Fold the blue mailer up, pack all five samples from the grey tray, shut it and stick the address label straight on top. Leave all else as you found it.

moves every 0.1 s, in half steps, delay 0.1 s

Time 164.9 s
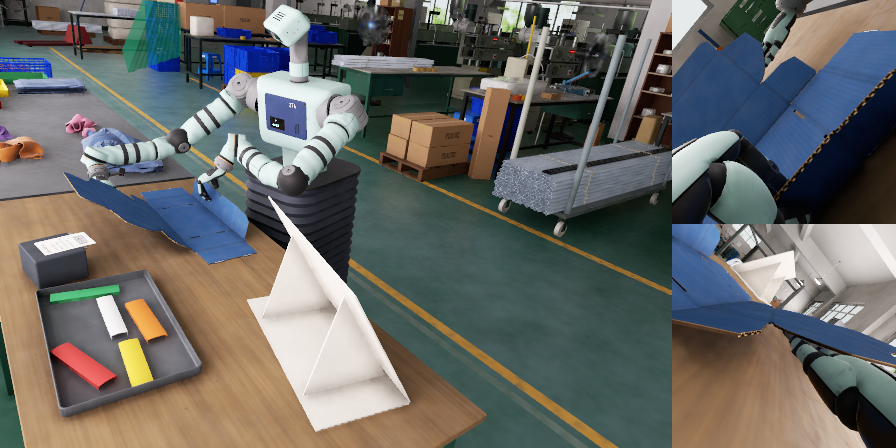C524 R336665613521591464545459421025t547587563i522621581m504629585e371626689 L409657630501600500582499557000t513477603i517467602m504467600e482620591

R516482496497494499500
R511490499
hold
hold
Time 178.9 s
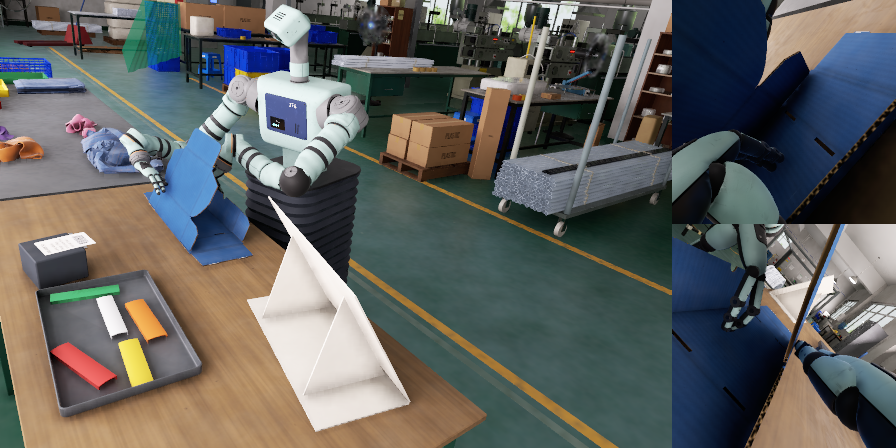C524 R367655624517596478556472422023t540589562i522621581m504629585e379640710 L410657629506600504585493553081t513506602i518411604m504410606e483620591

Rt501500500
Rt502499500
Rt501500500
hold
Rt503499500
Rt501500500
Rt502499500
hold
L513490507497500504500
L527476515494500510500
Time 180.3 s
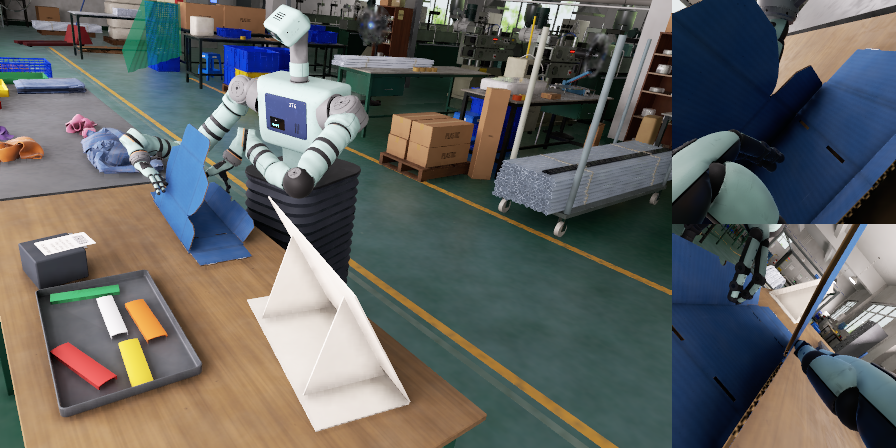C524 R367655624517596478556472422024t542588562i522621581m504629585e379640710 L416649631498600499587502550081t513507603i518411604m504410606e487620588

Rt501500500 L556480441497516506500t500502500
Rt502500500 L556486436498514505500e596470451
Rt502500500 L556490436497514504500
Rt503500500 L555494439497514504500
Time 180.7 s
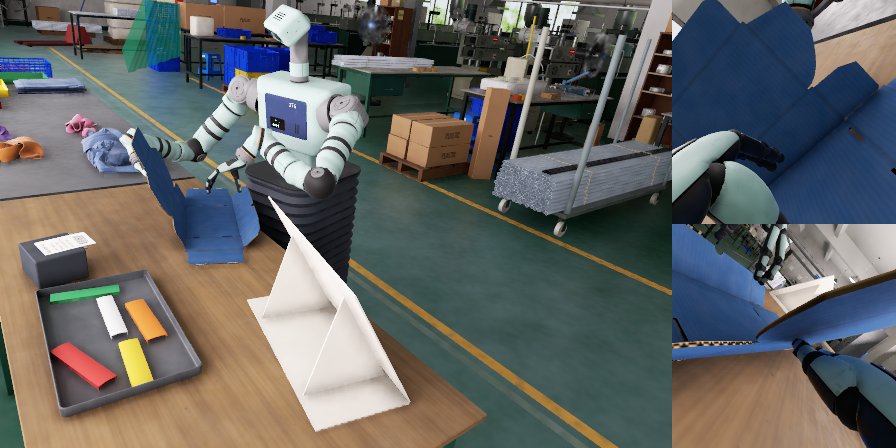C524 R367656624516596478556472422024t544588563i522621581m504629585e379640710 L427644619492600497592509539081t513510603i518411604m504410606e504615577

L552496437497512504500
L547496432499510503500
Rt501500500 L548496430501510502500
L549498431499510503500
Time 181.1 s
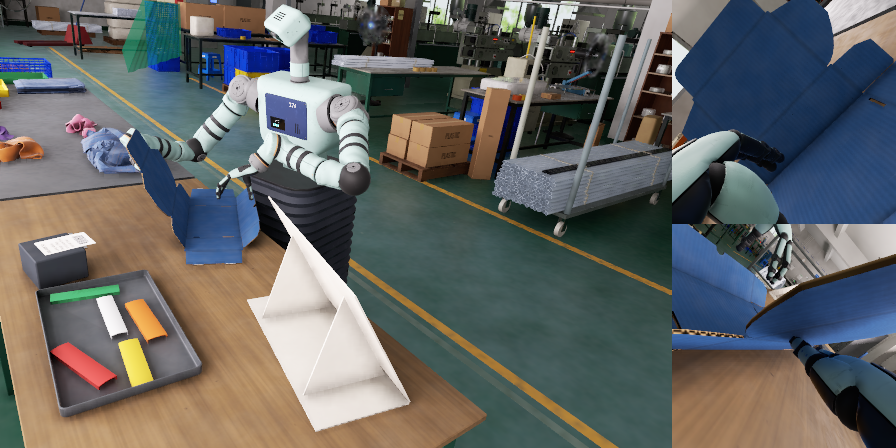C524 R367655624516596478556472422025t546587563i522621581m504629585e379640710 L438643605489599497595512530081t513511603i518411604m504410606e528607572

L549498431498510501500
Rt499501500 L549498431500510500500
Rt497501500 L546496431501510502500
Rt498501500 L546496431499510503500
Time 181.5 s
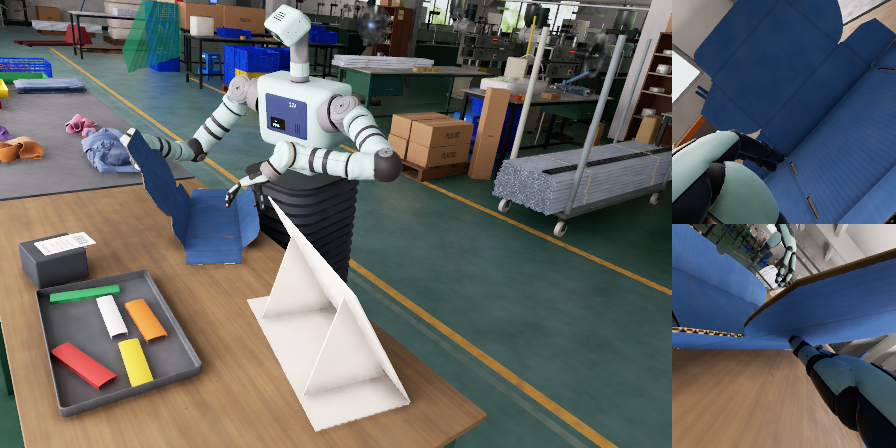C524 R367655624516596478556472422025t547587563i522621581m504629585e379640710 L449643589488599497597513522081t513511603i518411604m504410606e547595574

Rt501500500 L541494431501510502500
L532492427500512500500
L520490434498510501500
L511490450498508501500
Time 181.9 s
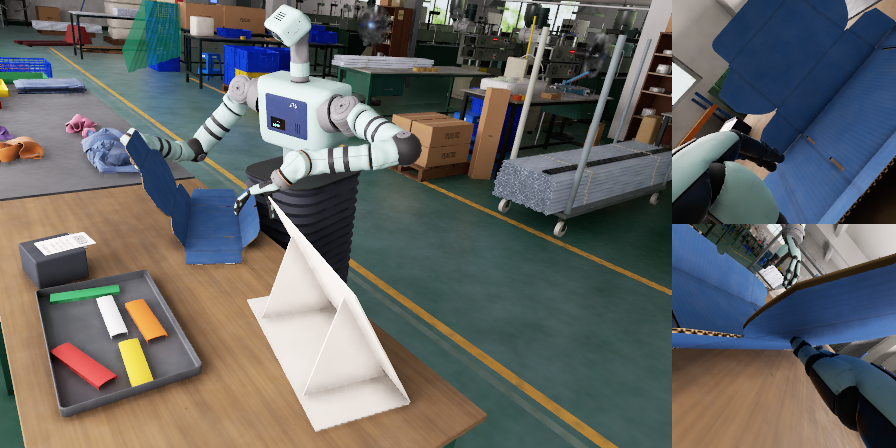C524 R368655624516596478556473422024t546588563i522621581m504629585e379640710 L458642573486599499598514514081t513511603i518411604m504410606e557583576

L505494472
L502496492
hold
hold
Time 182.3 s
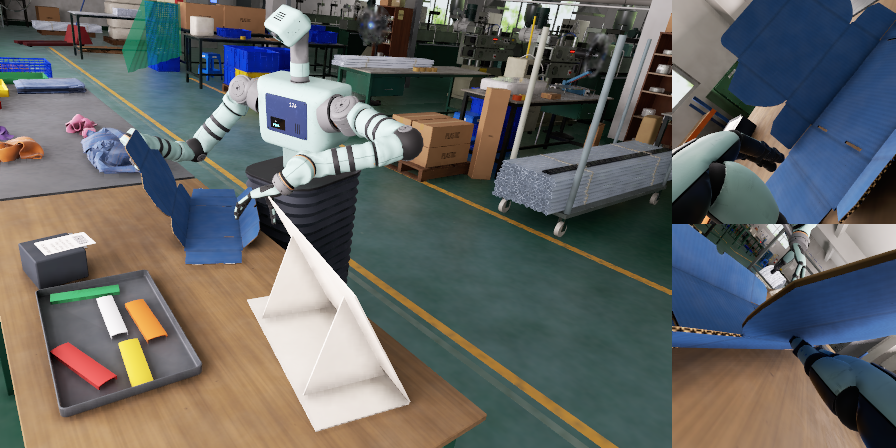C524 R367655623516596478556473422025t546587563i522621581m504629585e379640710 L459641565486599499598514510081t513511603i518411604m504410606e558580577

hold
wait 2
L500498504
hold
L499498503
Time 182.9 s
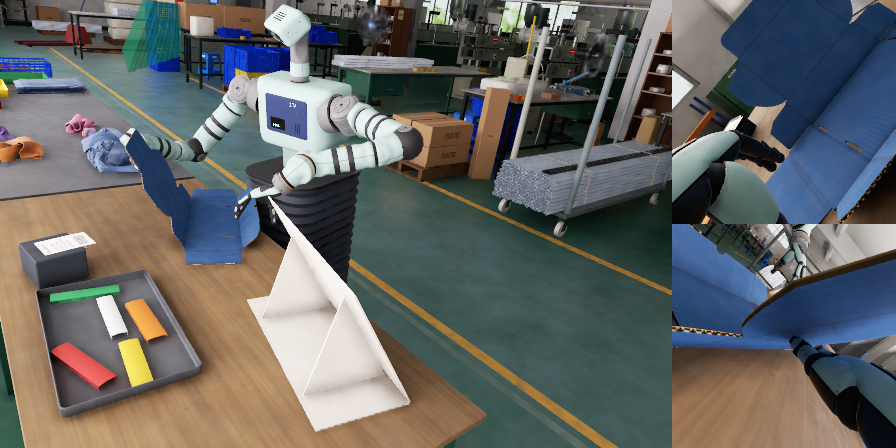C524 R367655624516596478556473422025t547587563i522621581m504629585e379640710 L459641565486599499598514510081t513511603i518411604m504410606e558580577

L499498503
hold
R503498501
R506500499503496501500e502502487
R512502498504492503500
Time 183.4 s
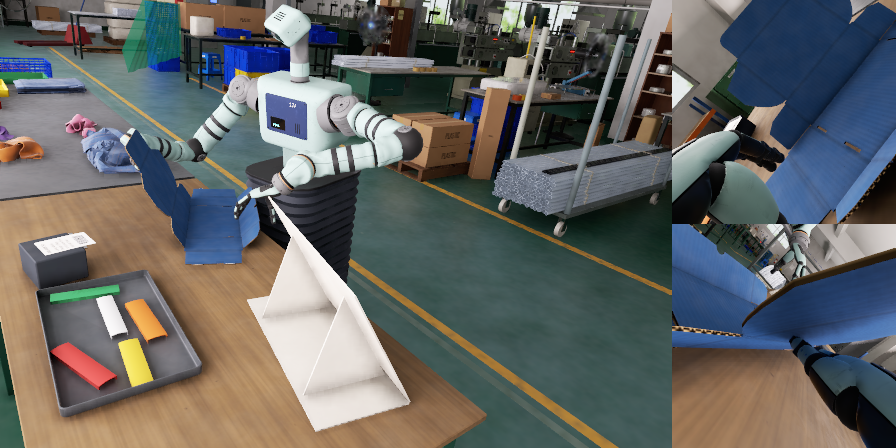C524 R368656623516596478557473422025t547587563i522621581m504629585e379640710 L459641566486599499598514510081t513511603i518411604m504410606e557581576

R516506500504494503500
R519510505505496504500
R519512510506498506500
R517512514507500505500
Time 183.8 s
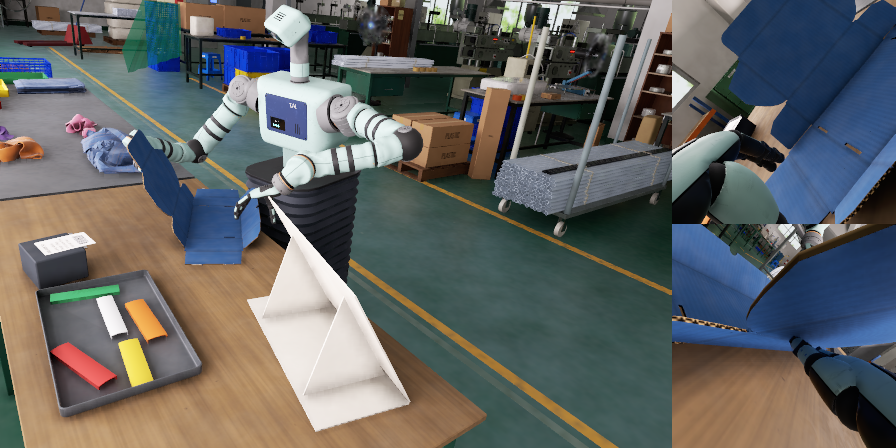C524 R371658624514597483561477424025t546587563i522621581m504629585e380641709 L459641565486599499598514510081t513511603i518411604m504410606e557581576

R512514514507502505500
R512516514508504507500
R511516512508504507500
R509516511509504509500
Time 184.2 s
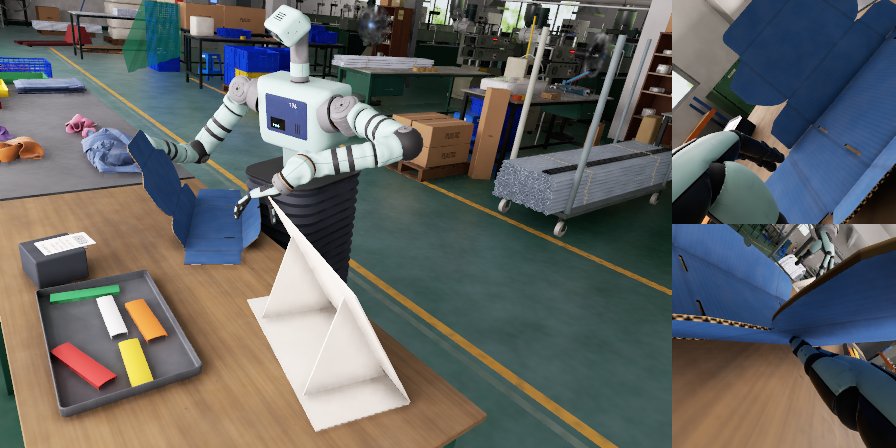C524 R374662626509599488560485421025t547587562i522621581m504629585e381642712 L459641566486599499598514510081t513511603i518411604m504410606e557581576

R506516510512504509500
R503512510511506508500
R502508508508504507500
R499504507507502505500
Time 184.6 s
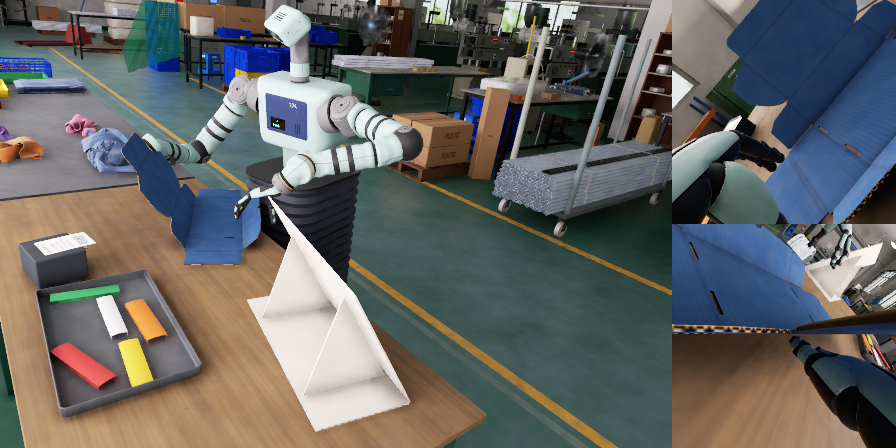C524 R375666628503600496558495418025t547587562i522621581m504629585e382643713 L459641566486599499598514510081t513511603i518411604m504410606e557581576

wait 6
R499498503
hold
hold
R499498503
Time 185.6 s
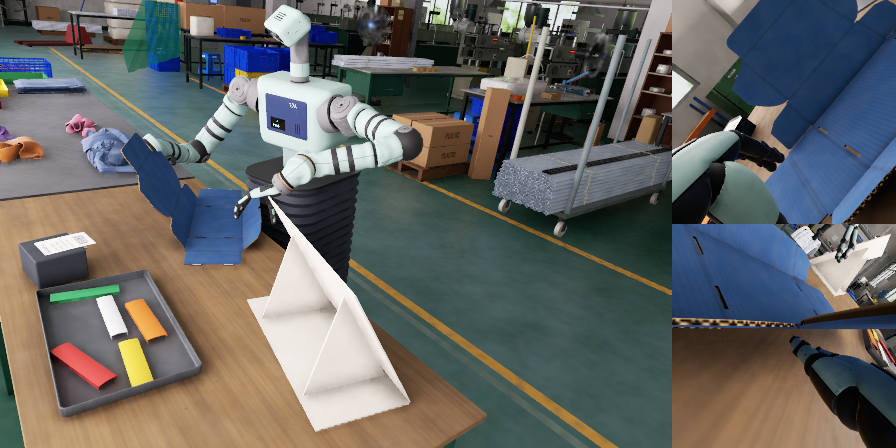C524 R374666629501600499557498418025t547587562i522621581m504629585e381642713 L459641566486599499598514510081t513511603i518411604m504410606e557581576

R493500516496504497500
R484502529494508497500
R479504544491512496500e521512541
R479506553489514492500e528514551
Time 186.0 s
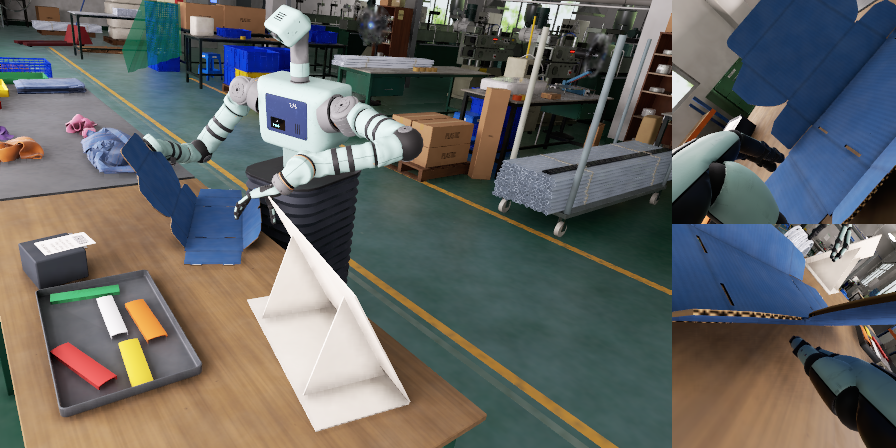C524 R372667633503600495554494416025t547587562i522621581m504629585e382643717 L459641565486599499598514510081t513511603i518411604m504410606e557581576

R487508558489514492500e533514555
R496508558488512495500
R501508559488512495500
R505508562490512494500
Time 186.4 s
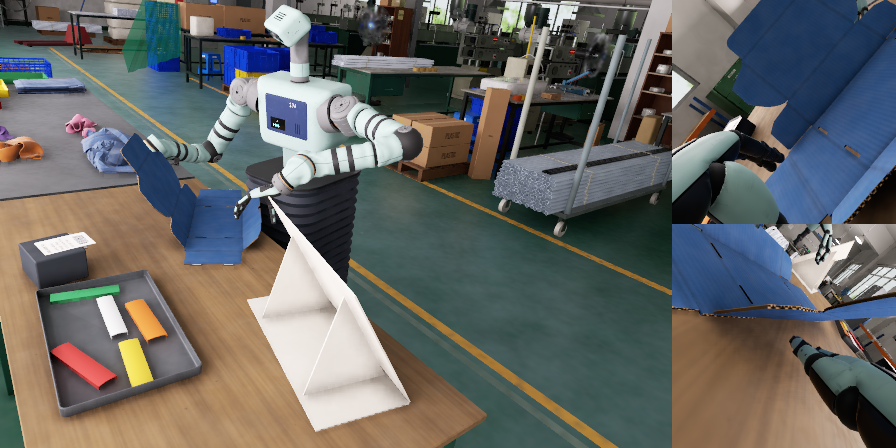C524 R370669646507599485544484412025t547587562i522621581m504629585e390646730 L459641566486599499598514510081t513511603i518411604m504410606e557581576

R507508562490512494500
R508508560488512495500e556506547
R508504546491510496500e546506534
R504502532496506497500
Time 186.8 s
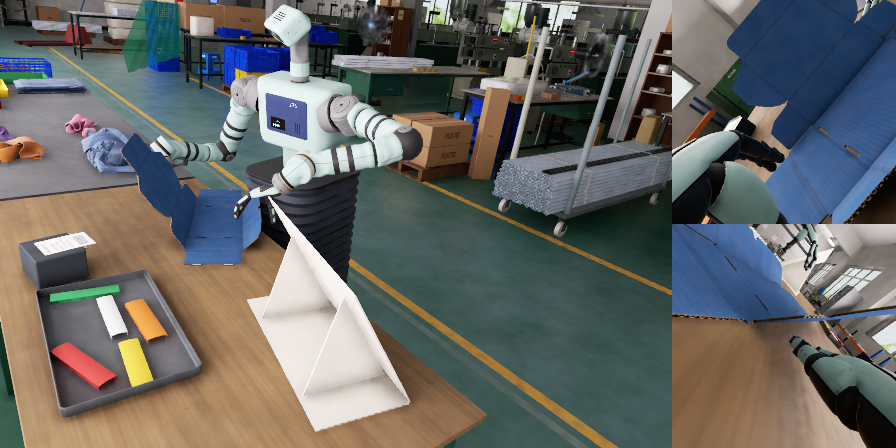C524 R371671658509597476535474410025t547587562i522621581m504629585e401647742 L459641566486599499598514510081t513511603i518411604m504410606e557581576

R501502518497504499500
hold
hold
hold
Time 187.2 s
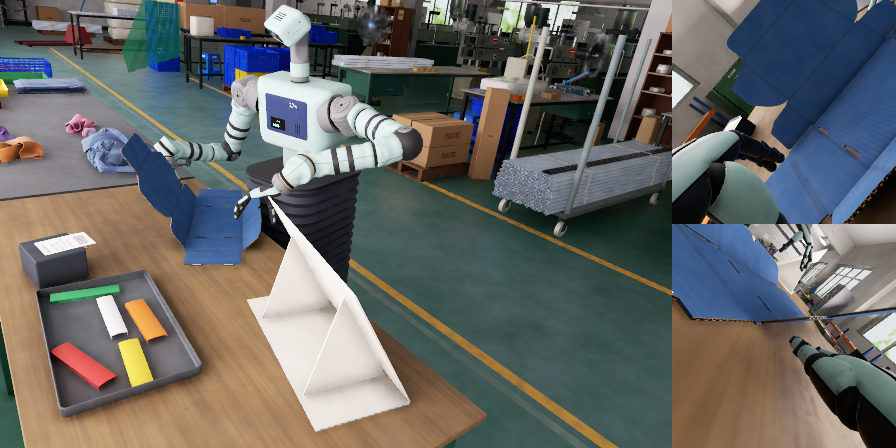C524 R371672661509596474532473409025t547587562i522621581m504629585e405648746 L459641566486599499598514510081t513511603i518411604m504410606e557581576

R500496500
R499496498500498500500 B499500500
R497498495 B498501499
R494498494 B496502498
R494498494 B495502498
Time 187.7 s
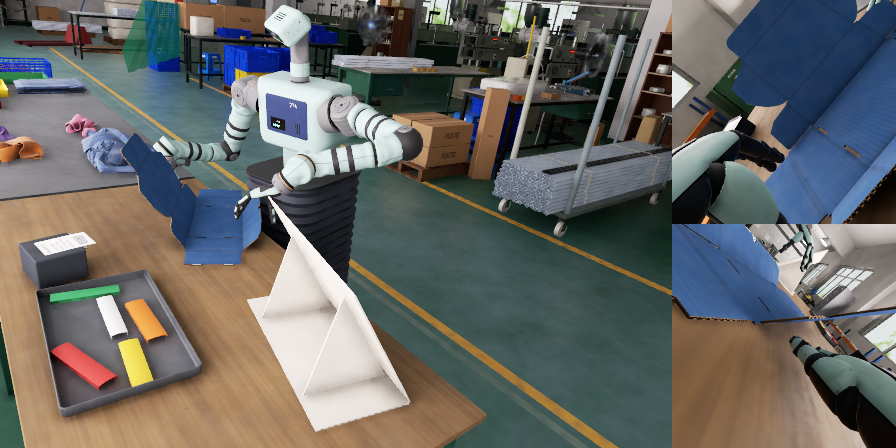C524 R371672661509596474533473410025t547587562i522621581m504629585e405648745 L459641566486599499598514510081t513511603i518411604m504410606e557581577

R493496492 B494502498
R490496487500498500500 B493503497
R488498486 B492503496
R487498485500498500500 B491503496
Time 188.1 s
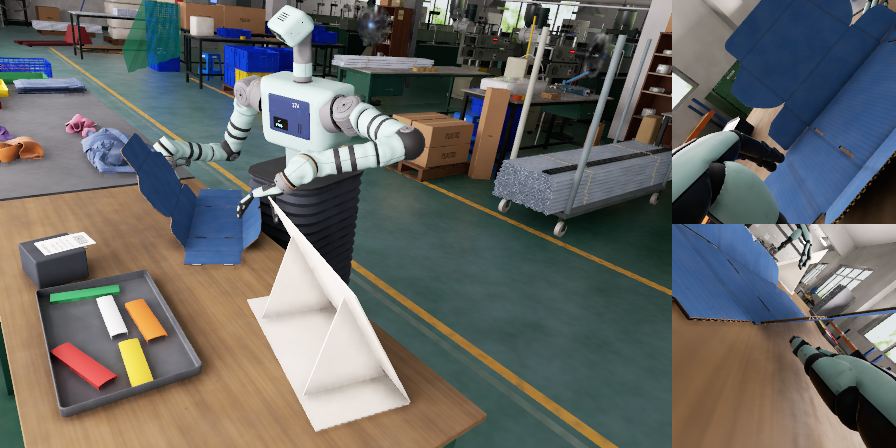C524 R371672661510596474533473410025t547587562i522621581m504629585e405648745 L461641568486599499599514509081t513511603i518411604m504410606e559581577

R484496484 B490504495
R482496480500498500500 B489505495
R481496479e482502471 B488505495
R481496479 B488505494
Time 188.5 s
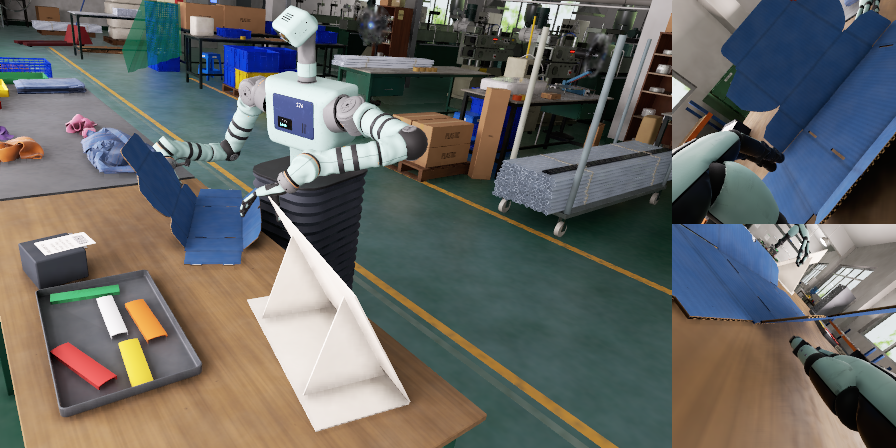C524 R371672661510596475533473410025t547587562i522621581m504629585e405647745 L463641570486599499599514508081t513511603i518411604m504410606e561581579

R480498477500498500500 B487505494
R479498475500496500500 B486505494
R479496475 B486506494
R477496476498498501500 B486506493
